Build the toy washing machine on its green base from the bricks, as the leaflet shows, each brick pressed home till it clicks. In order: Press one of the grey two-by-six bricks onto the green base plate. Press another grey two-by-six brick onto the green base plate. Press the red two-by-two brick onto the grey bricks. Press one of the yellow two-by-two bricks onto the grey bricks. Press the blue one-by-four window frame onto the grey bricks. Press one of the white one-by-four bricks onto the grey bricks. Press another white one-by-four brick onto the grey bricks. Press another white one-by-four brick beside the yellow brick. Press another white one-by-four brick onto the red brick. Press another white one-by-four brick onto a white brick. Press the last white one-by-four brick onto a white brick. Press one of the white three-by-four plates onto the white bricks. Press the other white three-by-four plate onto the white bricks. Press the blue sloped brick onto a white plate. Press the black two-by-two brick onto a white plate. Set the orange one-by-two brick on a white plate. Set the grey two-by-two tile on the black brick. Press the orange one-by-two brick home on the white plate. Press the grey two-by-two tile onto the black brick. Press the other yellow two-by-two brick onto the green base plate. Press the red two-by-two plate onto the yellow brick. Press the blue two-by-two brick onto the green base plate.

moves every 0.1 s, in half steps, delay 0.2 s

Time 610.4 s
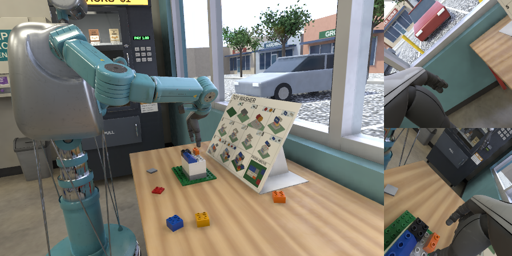C513 R499563466502600501471499596043t515508626i515589627m507544574e449504409 L436534573500600500411500454096t515512623i521394624m504394625e371542564

hold
hold
hold
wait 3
R481498514500514500500t500508501i500496501
R457498531500530500500t500514501i500490501
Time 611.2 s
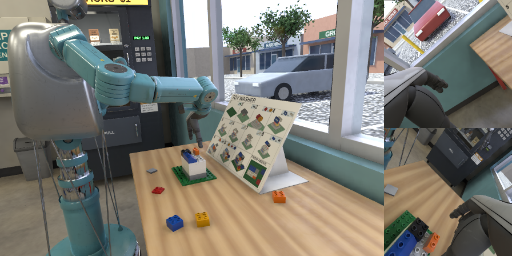C513 R499563466502600501471499596071t515488623i515604624m507544574e449504409 L436534573500600500411500454096t515512623i521394624m504394625e371542564

R437498543500542500500t500515500i500487501
R423502549500550500500t500513493
R414512542500554502500t500513486i500492492
R407524531500556502500t500511484i500490485e466470466
R407536513502556502500t500507490i501489483e456490471
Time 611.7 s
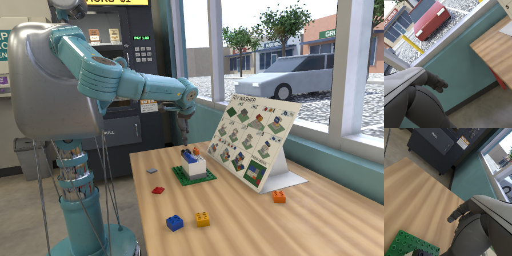C513 R485564476502600499504501600046t515506621i515590626m507544574e441496398 L436534573500600500411500454096t515512623i521394624m504394625e371542564

R413544498504554502500t500506494i501492488e439518475
R422554487502554502500t500503498i500501503e409552480
R429562478500556500500t500500499i499504503e374578492
R441560475500550500500t501501499i500502500e366578507
R455556479498542500500t501504499i501495495m500500499
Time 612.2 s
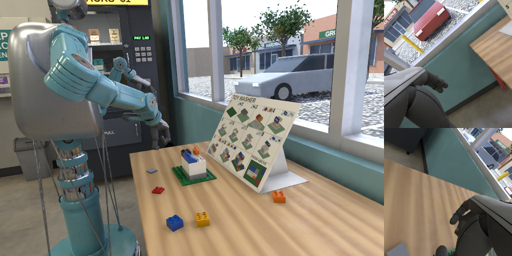C513 R462575476500600500552500585029t516517607i516579612m507544574e420504393 L437534573500600500411500454096t515512623i521394624m504394625e371542564

R474554487498526500500t500502499i500498496m500500501
R489552493i499500500
R496536498500502500500t500503499i500498500m500500499
R498516500t500499500i500498499m499500500
Rt500501500i500498499
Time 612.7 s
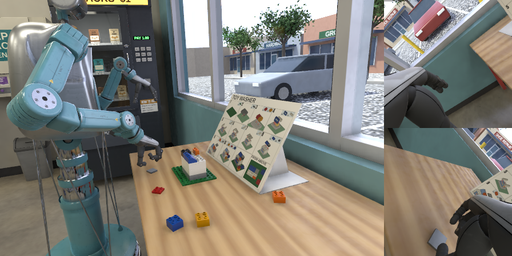C513 R454588472500600500572500569026t516519606i516578609m507544574e402515397 L436534573500600500411500454096t515512623i521394624m504394625e371542564

Rt500504500i500496499m500500498
Rt500499500i500500499m500500501
R504502500
R506508499500502500500
R504516500
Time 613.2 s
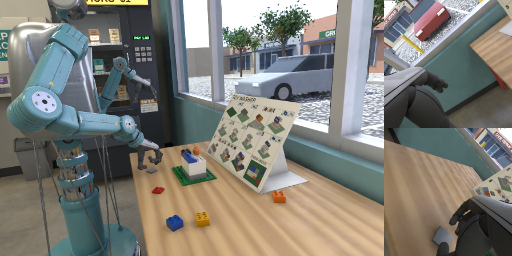C513 R453590473500600500572500569023t516521606i516574608m506544573e401516398 L436534573500600500411500454096t515512623i521394624m504394625e371542564

R502520502
R500520502
R500520500
R500514498
hold
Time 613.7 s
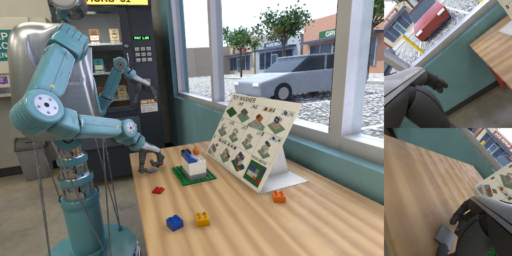C513 R454595473500600500573500568026t516519606i516576607m506544575e401518400 L436534573500600500411500454096t515512623i521394624m504394625e371542564

Ri500500501
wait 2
Rt501506500i501494501
Rt501511500i501489501
Ri501489501
Rt501507500i500495500
R498504498498500502500t499496499i500499499m500500499
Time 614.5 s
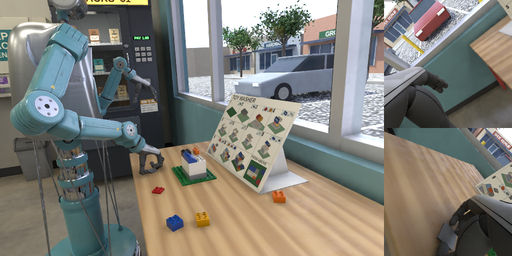C513 R454596473500600500573500568016t517525606i517569607m506544575e401519400 L436534573500600500411500454096t515512623i521394624m504394625e371542564

Rt500499499i501496498m500500497
Rt500502498i501492497
Rt501505498m500500497
R500500498t501508498i501492498m500500497
R500494498m500500497
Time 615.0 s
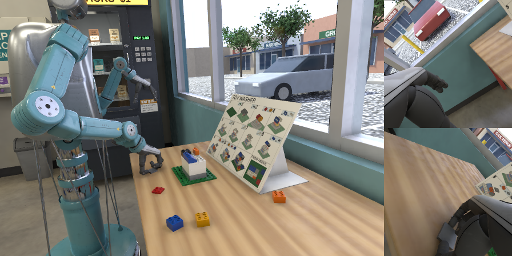C513 R454596473500600500573500568016t516524606i518566607m506544572e401519400 L436534573500600500411500454096t515512623i521394624m504394625e371542564

R500488500i501491497m500500497
R500482500m500500497
R502466500m500500497
R504444500500504500500
R522426496504512504500m500500497
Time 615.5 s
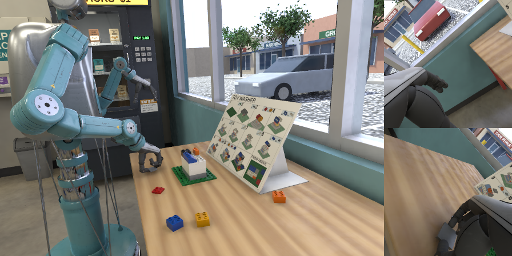C513 R454593472499600500573501568015t517525607i517567608m506544568e402517398 L436534573500600500411500454096t515512623i521394624m504394625e371542564

R543418489507522505500
R560418483507526507500
R570424482509528507500m500501498
R580436479511528505500
R590450476511528505500
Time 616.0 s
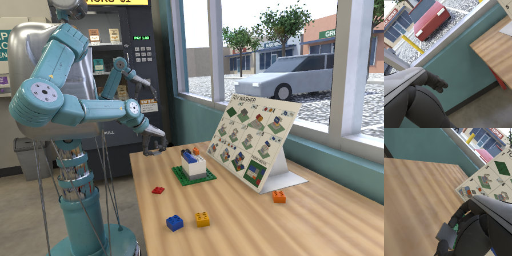C513 R464572470496600505583501556015t518525607i517567608m506544564e408509393 L436534573500600500411500454096t515512623i521394624m504394625e371542564

R592474475509528505500
R588496476508526503500
R564520483506518501500
R535536490504510500500
R512532497
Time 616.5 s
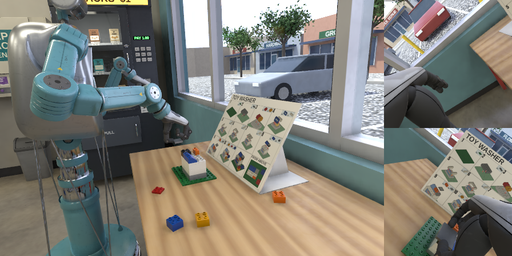C513 R487565464494599515594501534016t518525607i517567608m506545563e418510396 L436534573500600500411500454096t515512623i521394624m504394625e371542564

hold
hold
R500502498492498497500
R502504496484496498500
R500508498488496499500
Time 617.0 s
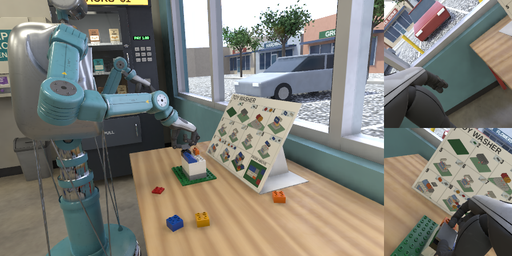C513 R490570464494599516595500531016t518525607i517567608m506545563e418512397 L436534573500600500411500454096t515512623i521394624m504394625e371542564

R500510500
R500510500
R500508500
hold
hold
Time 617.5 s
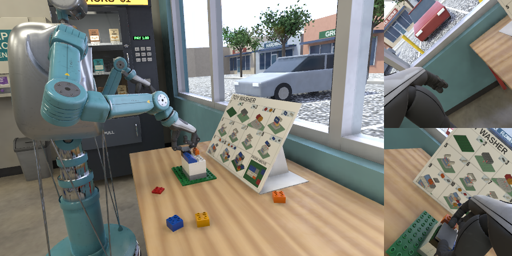C513 R490572463495600509594502533016t518525607i517567608m506545563e419513398 L436534573500600500411500454096t515512623i521394624m504394625e371542564

hold
R500506500t500513494i503486494m500500501
R500510500t501518491i504481490
R500512500498500502500
R500516500498500504500t500520491i502479490m500500499
R498518500i500479490
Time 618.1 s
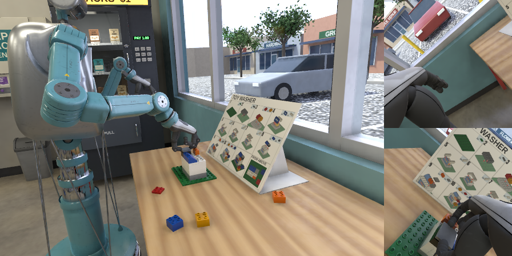C513 R490572463495600509594501533016t518525607i520567608m506545564e419513398 L436534573500600500411500454096t515512623i521394624m504394625e371542564

R496520500498498504500
R496520498
hold
hold
R497516494t502515494i497483491
R497514494t500505498i498494498
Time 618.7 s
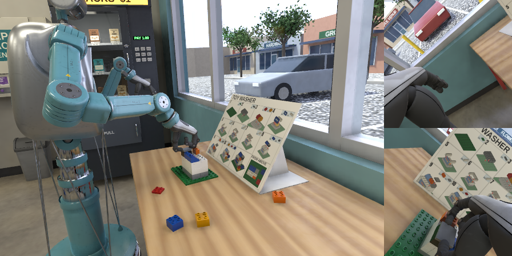C513 R490573464495599509594502534015t517525607i524566608m506545563e420514399 L436534573500600500411500454096t515512623i521394624m504394625e371542564

R497510494t500499500i501500500
R497508494t500498500i501501500
R498504496t499497500i501502500
R498500498t499497500i500503500
Rt499494500i498507500m500499503
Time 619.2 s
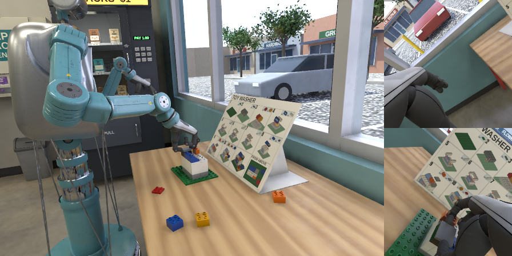C513 R490573463494599508594503534017t517524607i524568608m506545563e420513399 L436534573500600500411500454096t515512623i521394624m504394625e371542564

Rt500495500i496509500m500499506
Ri494508499
Ri494503499m500500506
Ri496499500m500500506
Ri497498500m500500505
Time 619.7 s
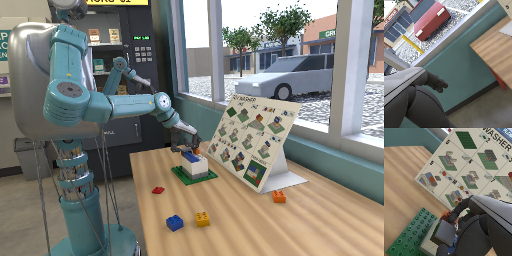C513 R490573463493599508594504534027t516518607i519578608m506544569e421513398 L436534573500600500411500454096t515512623i521394624m504394625e371542564

R500498500i498498500
R500484500m500500502
R500470500
R500478500i500500499
R500492500i500500499
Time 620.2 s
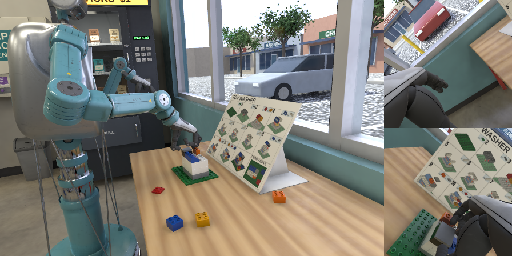C513 R490570463493599507594504534026t516518607i516575608m506543574e421511398 L436534573500600500411500454096t515512623i521394624m504394625e371542564

Ri500501500
Ri500500501
Rt500503500i500498501
Rt501509500i501492501
Rt502512500i502488500
Ri501488500
Ri501494500
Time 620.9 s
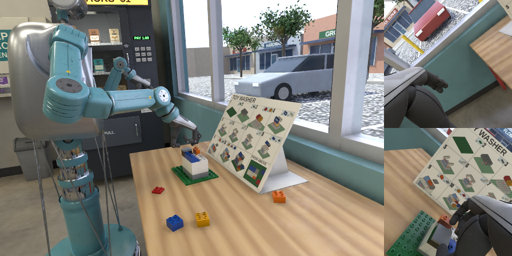C513 R490569463493599508594504534023t516521607i516573608m506543574e422511397 L436534573500600500411500454096t515512623i521394624m504394625e371542564

Ri500495500
Rt500504500
Rt499497499i500496498
Rt500504497i502490496m500500497
Rt500501500i500499500m500501500
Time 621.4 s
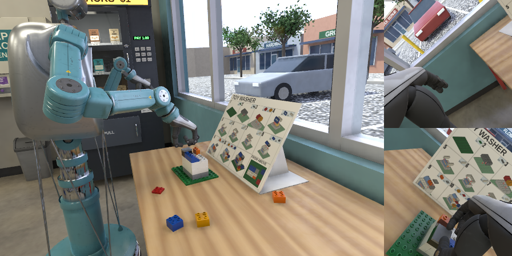C513 R490569463493599508594504534005t518532607i518561608m506543574e422511397 L436534573500600500411500454096t515512623i521394624m504394625e371542564

Rt500503500m500500501
Rt500500501i499502501m500500501
R500500500500500498500t500501500i500502500m500500501
R500502504491494491500i500501500
R501506506484488486500
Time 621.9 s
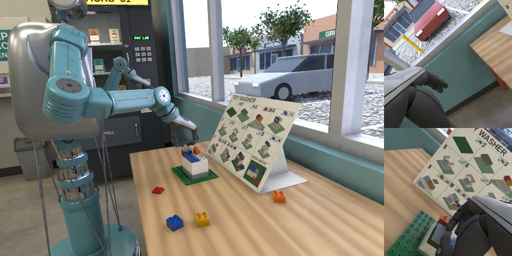C513 R490569463493599508594504534003t518533606i518558607m506544574e421511397 L436534573500600500411500454096t515512623i521394624m504394625e371542564

R500510504489490489500
R500516500
R500522500498498502500
R502524500497500506500
R500520500497500506500
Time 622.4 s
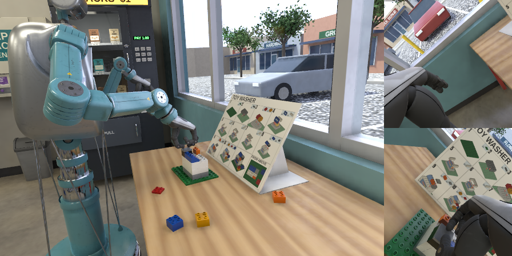C513 R490571463500600500592500539002t518534606i518559608m506544575e421513398 L436534573500600500411500454096t515512623i521394624m504394625e371542564

Rt500500501i499502502
R496512498i499503503
R496508498500500500500i499502502m500500499
R496506498t500503500i500499501m500500497
R496502498502500498500t500503499
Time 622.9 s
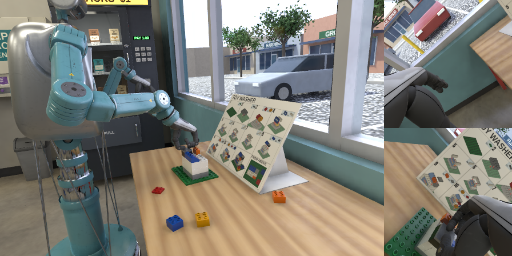C513 R491572464498600499592502540001t518535605i519558606m506544575e422513399 L436534573500600500411500454096t515512623i521394624m504394625e371542564

R498498498m500500497
R498492498t500501500m500500497
R500482500500502498500t500497502i499503502m500500502e505488493
R500476500m500500502e507484491
R500484500500500500500t500497501e504490496
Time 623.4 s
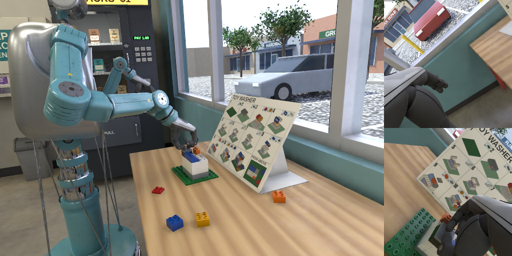C513 R490571463500600500592501540000t518538605i519557606m506544571e421513398 L436534573500600500411500454096t515512623i521394624m504394625e371542564

R500494500m500500502
hold
hold
R500480500
R500464500
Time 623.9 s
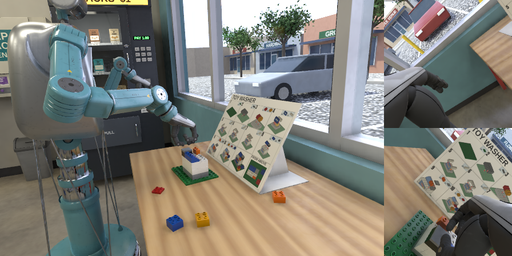C513 R490568463500600500592500539002t517535606i518560608m506544574e422511397 L436534573500600500411500454096t515512623i521394624m504394625e371542564

R500472500
R500490500
hold
hold
Rt500499502i500501502m500500501
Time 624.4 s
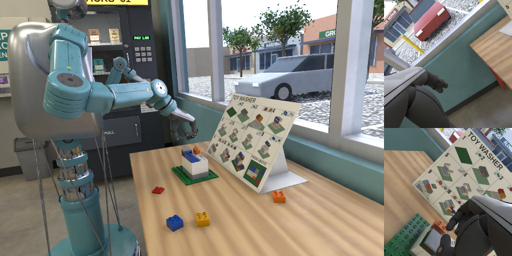C513 R490563463500600500592500539002t517535606i518560608m506544574e423508396 L436534573500600500411500454096t515512623i521394624m504394625e371542564

Rt501493508i498510511m499499511
Rt500475517i498526517m498514534
Rt500462516i501538514m497544548
Rt498462509i503532506m498559539
Ri504518499m499552518
Rt498488498i504508498m501525502
Rm501510499
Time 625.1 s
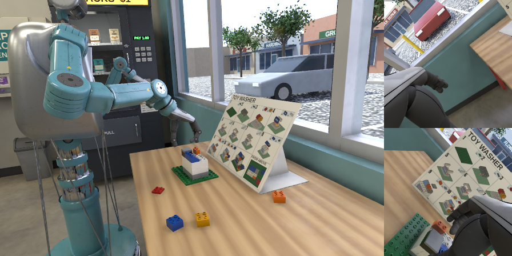C513 R490563463500600500592500539084t517495625i518601626m503588625e423508396 L436534573500600500411500454096t515512623i521394624m504394625e371542564

hold
hold
hold
Ri500502499
R502500498t500506501i500498500m500497500
R511498477500502500500t500512501i500493500m500492500
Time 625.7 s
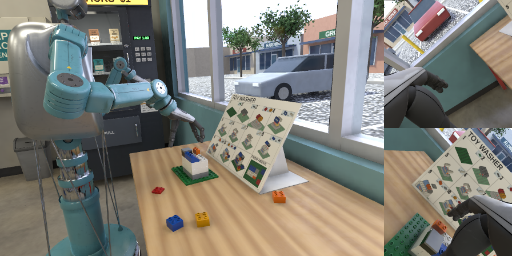C513 R490563463500600500592500539096t516488623i521604625m504606625e423508396 L436534573500600500411500454096t515512623i521394624m504394625e371542564

R522494449500504500500t500516501i500491500m500487500
R532494426500506500500t499513500i500493499m500487500
R538494413500508500500t499512500i500491499m500488500
R542496407500510500500t500513500i500489500m500488500
R542500407500510500500t500508500i500488500m500488500
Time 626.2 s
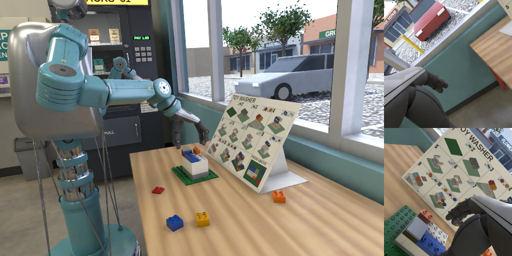C513 R497562449500600500594500535070t515506624i521591625m504591625e421501392 L436534573500600500411500454096t515512623i521394624m504394625e370542564

R539508405500508500500t500506500i500494500m500494500
R535516405498508500500t500503500i500495500m500495500
R519524405498510500500t500501500i500498500m500499500
R501532405500510498500t501511498i500492499m500496499
R489536405500508498500t500499500i500499500m499500500
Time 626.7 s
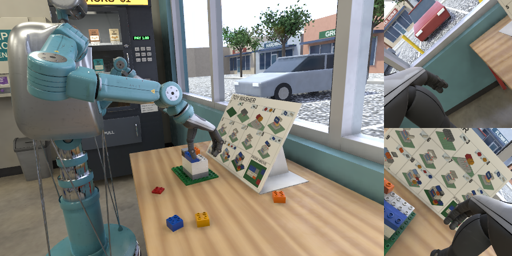C513 R506564424500600500596500528049t515515624i521580625m504579625e419496389 L436534573500600500411500454096t515512623i521394624m504394625e370542564

R485536405498508500500t500510499i500493499m500496500
R483536405498510500500t500496501i500502501m500499501
R481536406500510500500i500501500
R482536411500508500500
R485534423498508500500
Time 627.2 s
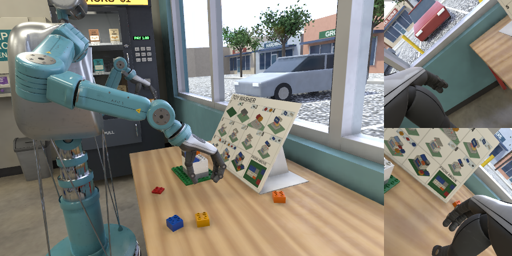C513 R502574398500600500598500519043t515519624i521576625m504577625e413497388 L436534573500600500411500454096t515512623i521394624m504394625e370542564

R489534443t500499500
R492534463
R496522482500502500500
hold
hold
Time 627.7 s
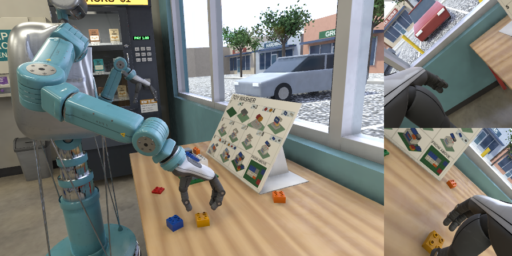C513 R499582385500600500599500516046t515516624i521577625m504577626e413503391 L436534573500600500411500454096t515512623i521394624m504394625e371542564

hold
R502506500500502498500
R504512500
R502520500500502500500
R502524500
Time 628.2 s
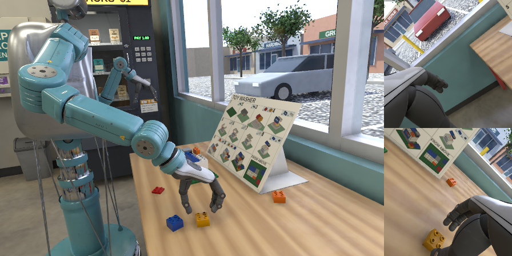C513 R500583385501600500599499514046t515516624i521577625m504577626e413503391 L436534573500600500411500454096t515512623i521394624m504394625e371542564

R500524500
R500520500
R500514500
hold
hold
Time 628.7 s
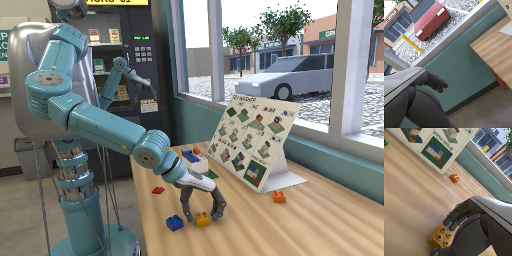C513 R500589385500600500599500514046t515516624i521577625m504577626e415507393 L436534573500600500411500454096t515512623i521394624m504394625e371542564

hold
Rt500506500i500495500m500494500
Rt500511500i500489500m500488500
Rt500512500i500489500m500488500
Rt500504499i500498500m500498499
Rt501516496i500492498m500496498
Rt502529490i499484495m500492496
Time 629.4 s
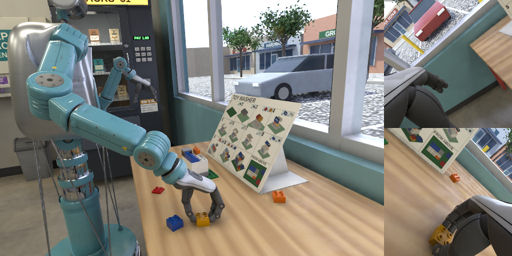C513 R500589385500600500599500514028t515524625i521568625m504567626e415508394 L436534573500600500411500454096t515512623i521394624m504394625e371542564

R500482500t503534486i499478492m500488495e498478486
R498450502i499477492m500487495e491454473
R499430522500498500500t503532487i499476492m501486495e484442470
R496430557500496500500i499477492e483446474
R498438585500494500500t503530488i499478492
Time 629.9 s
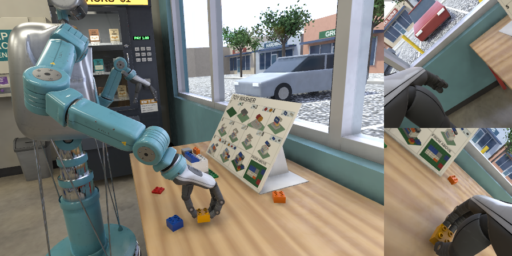C513 R500584385501600500599499514025t515528624i521568625m504568625e414503391 L436534573500600500411500454096t515512623i521394624m504394625e371542564

R497448599500492502500t503528489i500480493m500488496
R498454603500492502500t502525491i500482495m500490497
R496456603502492500500t502524492i500484495
R498458603502494500500t502522493i499485496m500491497
R496464605502494500500t502521493
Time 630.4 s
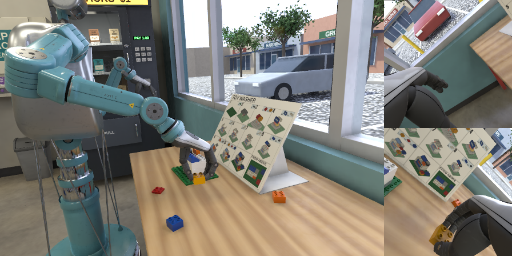C513 R499569406500600499598500520025t515527624i521568625m504568625e410494387 L436534573500600500411500454096t515512623i521394624m504394625e371542564

R496472607500492500500t502520494i499486496
R496482609500492500500t502519494m500492497
R497490611502492502500t502520494e556500512
R497496613502492502500t501521493m501492497
R497498611500492500500t501523493i500484495m501491497
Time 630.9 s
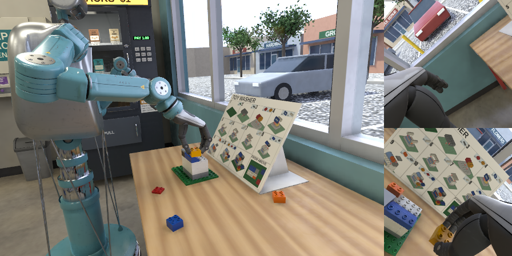C513 R498560438501600499596500526026t516527624i521568625m504568625e419497389 L436534573500600500411500454096t515512623i521394624m504394625e371542564

R496500609500492500500t502524492
R496504607502494500500i500483495e546560549
R496508609502494500500t502525492e534586565
R495526599502492500500
R498554575502490500500
